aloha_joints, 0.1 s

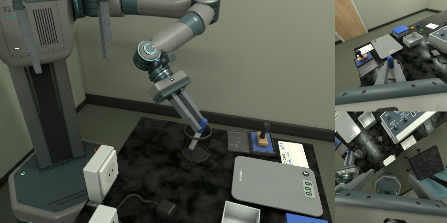R joints 106 5 -74 65 -82 112 -116, 649 24 368, 0 0 -100, 0 -100 0, 128. L joints 90 53 -106 125 -152 84 -78, 677 335 117, 74 27 -62, 34 -94 0, 19. Torso joints 595. Camera 1210 -76 584, -73 42 -53, 49 87 1
[1.577, 0.930, -1.859, 2.173, -2.649, 1.463, -1.361, 0.15, 1.851, 0.079, -1.285, 1.135, -1.436, 1.962, -2.019, 1.00, 0.595]

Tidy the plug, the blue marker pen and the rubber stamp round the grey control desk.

[1.572, 0.930, -1.861, 2.173, -2.656, 1.461, -1.358, 0.10, 1.851, 0.079, -1.285, 1.135, -1.436, 1.962, -2.019, 1.00, 0.595]
